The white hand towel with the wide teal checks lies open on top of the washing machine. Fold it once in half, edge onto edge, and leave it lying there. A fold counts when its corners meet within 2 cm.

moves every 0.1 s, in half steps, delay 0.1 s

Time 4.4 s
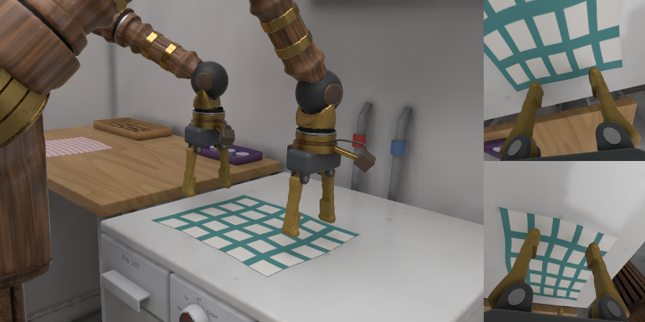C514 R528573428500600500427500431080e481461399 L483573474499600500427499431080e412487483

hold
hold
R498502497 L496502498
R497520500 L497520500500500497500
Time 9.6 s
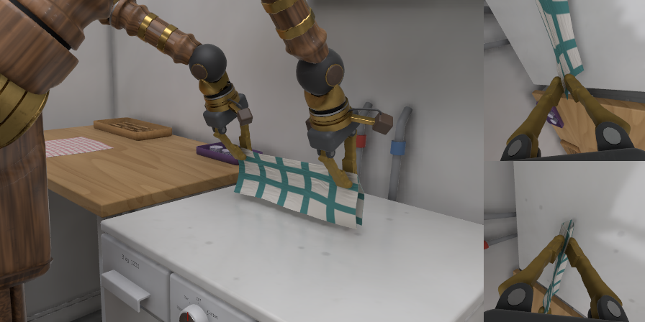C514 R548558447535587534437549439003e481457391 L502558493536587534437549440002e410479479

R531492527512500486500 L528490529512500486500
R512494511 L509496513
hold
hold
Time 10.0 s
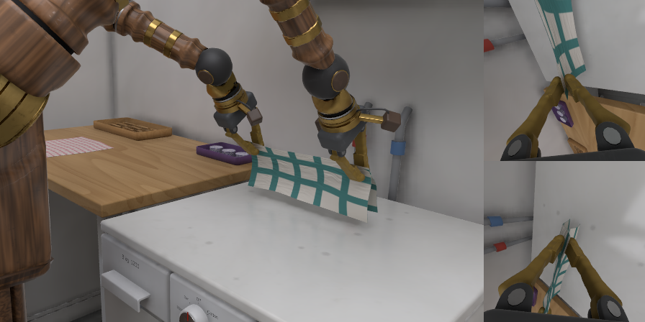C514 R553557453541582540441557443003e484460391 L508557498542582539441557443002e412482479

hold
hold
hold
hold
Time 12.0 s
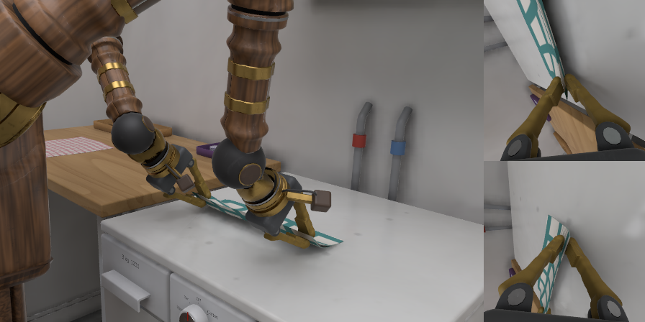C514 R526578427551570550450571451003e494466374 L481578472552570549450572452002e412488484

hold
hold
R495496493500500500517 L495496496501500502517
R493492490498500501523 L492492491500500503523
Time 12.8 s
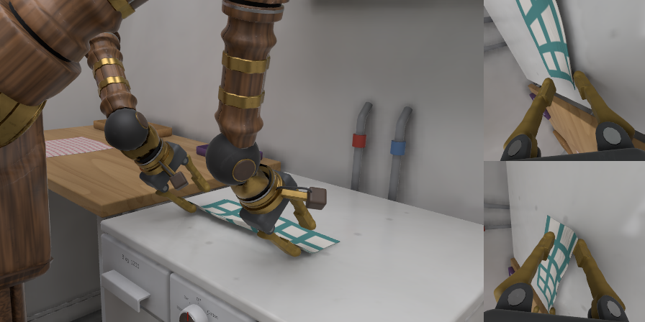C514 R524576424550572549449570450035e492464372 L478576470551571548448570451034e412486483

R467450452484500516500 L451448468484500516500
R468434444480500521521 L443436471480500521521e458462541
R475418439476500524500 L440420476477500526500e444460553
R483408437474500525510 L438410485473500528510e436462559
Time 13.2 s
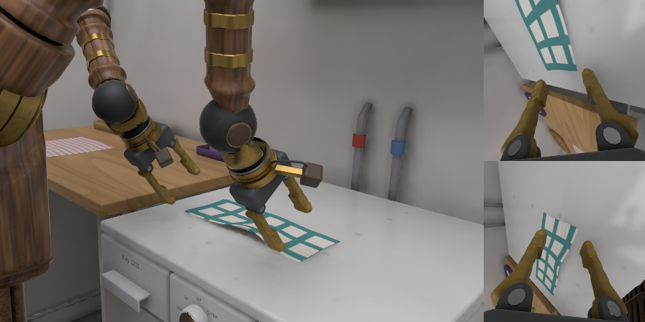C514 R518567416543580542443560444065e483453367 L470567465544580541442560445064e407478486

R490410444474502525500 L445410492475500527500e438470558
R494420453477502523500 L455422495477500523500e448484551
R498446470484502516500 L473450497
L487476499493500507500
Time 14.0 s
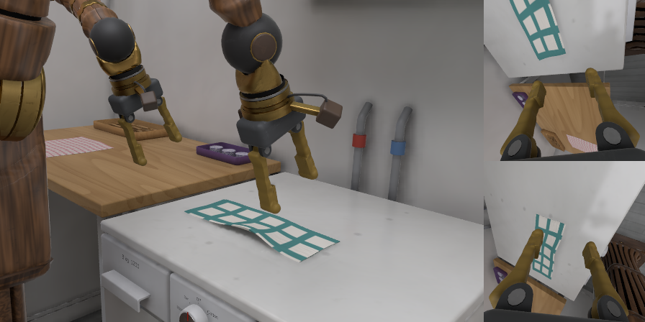C514 R517551406529592527434540437070e460439362 L460551464529592527434540437070e394469495

hold
hold
hold
L498500497
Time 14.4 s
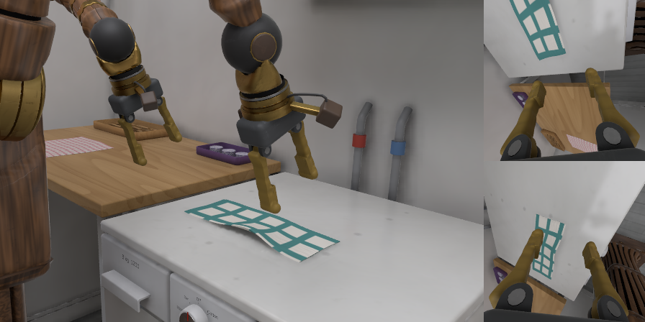C514 R517551406529592527434540436070e460439362 L460551464529592527434540437070e394469495

hold
hold
hold
hold
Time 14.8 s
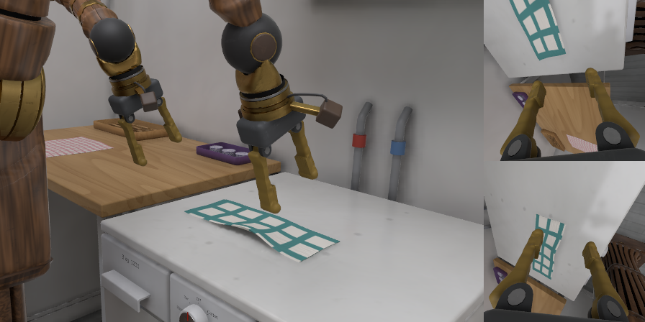C514 R517551406529592527434540436070e460439362 L460551464529592527434540437070e394469495

hold
hold
hold
hold
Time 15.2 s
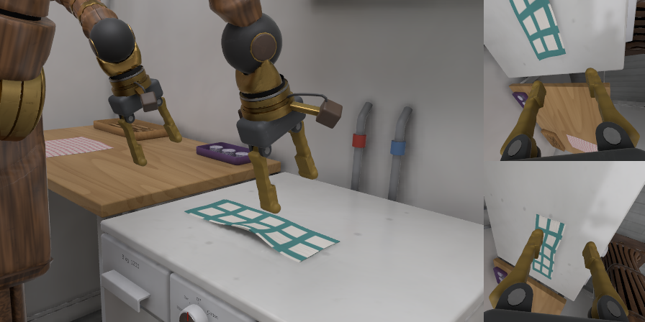C514 R517551406529592527434540436070e461439362 L460551464529592527434540437070e394469495

hold
hold
hold
hold
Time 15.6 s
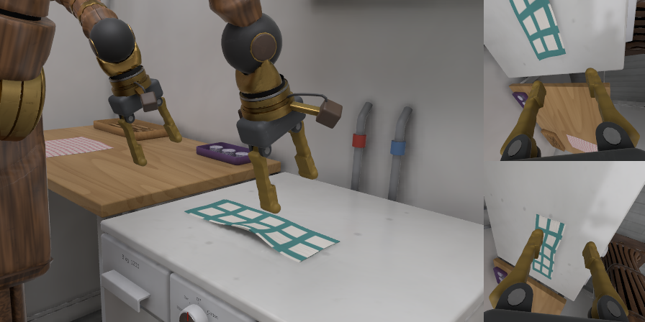C514 R517551406529592527434540436070e461439362 L460551464529592527434540437070e394469495

hold
hold
hold
hold
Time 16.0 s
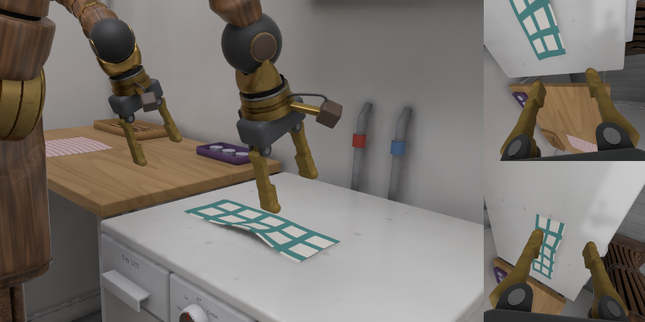C514 R517551406529592527434540436070e461439362 L460551464529592527434540437070e394469495

done
